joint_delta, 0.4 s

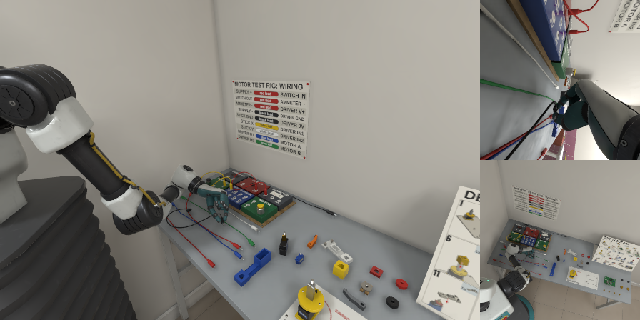R joints 5 17 71 -37 -108 57, 239 -485 46, -76 -15 -64, 15 -99 6, 1, tips 14 33 124, 16 55 125, 6 44 65, -10 41 57, -21 40 52. Torso joints 452. Base. Camera -459 -511 580, 91 -7 -41, -11 -99 -7

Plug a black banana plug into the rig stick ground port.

R406499713332489412499t502506499i501495499m500501501r499501501l500500501 B500500500
